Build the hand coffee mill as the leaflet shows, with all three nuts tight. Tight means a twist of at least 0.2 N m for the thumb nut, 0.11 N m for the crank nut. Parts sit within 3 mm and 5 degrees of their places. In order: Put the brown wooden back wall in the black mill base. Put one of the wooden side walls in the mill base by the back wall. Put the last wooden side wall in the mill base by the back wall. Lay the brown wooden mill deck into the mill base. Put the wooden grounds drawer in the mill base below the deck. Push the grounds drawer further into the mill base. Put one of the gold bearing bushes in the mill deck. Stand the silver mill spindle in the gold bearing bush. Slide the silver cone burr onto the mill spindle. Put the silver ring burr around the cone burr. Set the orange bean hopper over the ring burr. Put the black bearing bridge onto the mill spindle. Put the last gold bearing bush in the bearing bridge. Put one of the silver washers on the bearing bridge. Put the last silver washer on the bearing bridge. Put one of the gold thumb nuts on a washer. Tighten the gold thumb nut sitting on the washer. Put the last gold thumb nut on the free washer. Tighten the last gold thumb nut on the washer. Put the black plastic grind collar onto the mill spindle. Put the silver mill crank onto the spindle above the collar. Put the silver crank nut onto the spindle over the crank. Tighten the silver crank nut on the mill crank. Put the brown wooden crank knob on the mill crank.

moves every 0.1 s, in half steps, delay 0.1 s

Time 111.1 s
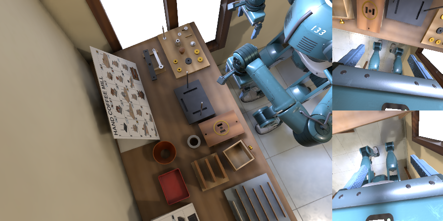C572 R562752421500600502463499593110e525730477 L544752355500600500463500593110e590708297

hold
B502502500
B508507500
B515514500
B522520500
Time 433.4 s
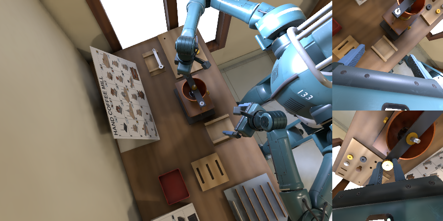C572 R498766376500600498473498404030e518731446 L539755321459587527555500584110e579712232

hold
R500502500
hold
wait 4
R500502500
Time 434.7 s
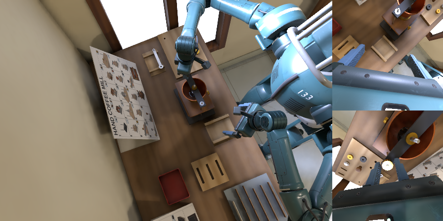C572 R498766376500600498473498404035e518731446 L539755321459587527555500584110e579712232

R500500500500440500500
R500498500500422500500
R500498500500414500500
R500500500500414500500
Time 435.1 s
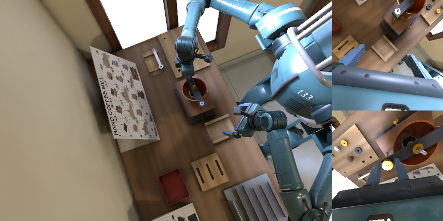C572 R498766376501600499516498401035e518731446 L539755321459587527555500584110e579712232

R500500500500414500500
R500500500500414500500
R500500500500414500500e500494500
R500500500500414500500e500494500
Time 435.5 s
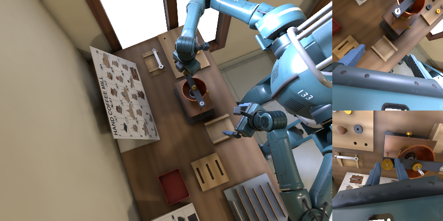C572 R498766376502600499572498431035e517732445 L539755321459587527555500584110e579712232

R500500500500414500500e500498500
R501502502500412500500e501500502
R500500500500412500500
R500500500500414500500
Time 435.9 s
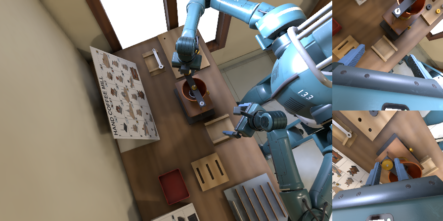C572 R499766376502600501599499490035e517731445 L539756321459587527555500584110e579712232

R500500500500414500500
R500500500500416500500
R500500500500432500500
R501500502500452500500
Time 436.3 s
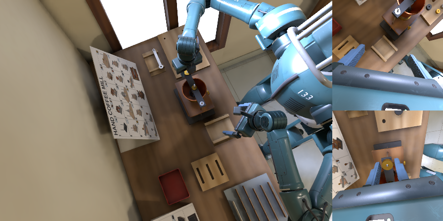C572 R499766376501600501586499552035e518731446 L539755321459587527555500584110e579712232

R501500502500474500500
hold
hold
R500500500499500498492
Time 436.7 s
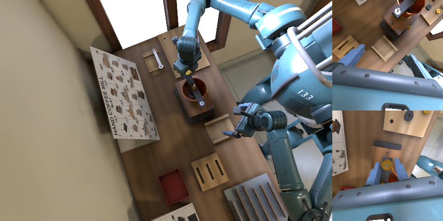C572 R499766377500600501571499570035e518731446 L539755321459587527555500584110e579712232

hold
hold
R500500500502500499492
hold
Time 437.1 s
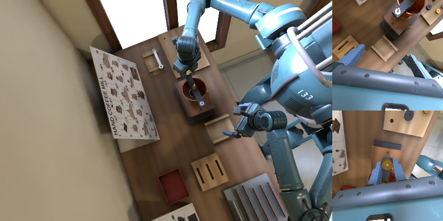C572 R499766376501600501571499570027e518731446 L539756321459587527555500584110e579712232

hold
hold
R501500502500500500492
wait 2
R501500502500510500500
R501500502500518500500
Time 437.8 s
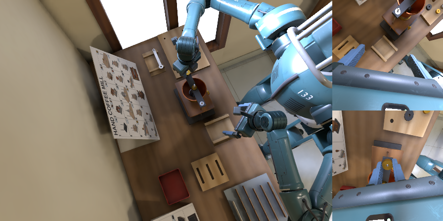C572 R499766376501600501572498570025e518731446 L539756321459587527555500584110e579712232

R500500500500520500500
R500500500500520500500
R500502500500520500500
R498502501500520500500
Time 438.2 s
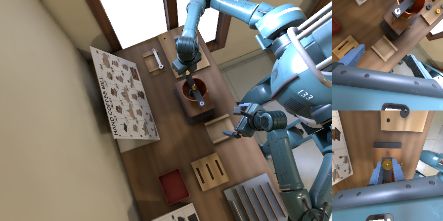C572 R499766376501600501581498558024e518731445 L539755321459587527555500584110e579712232

R498502501500520500500
R498502501500520500500
R499500503500520500500
R499500503500520500500
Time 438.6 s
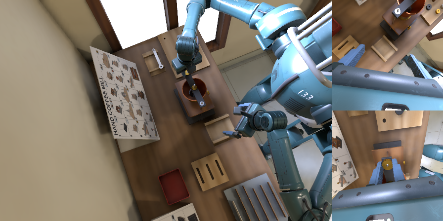C572 R499766376502600501589498545024e518731445 L539755321459587527555500584110e579712232

R498500501500520500500
R498500501501520502500
R497500502501520502500
R497500502500520500500
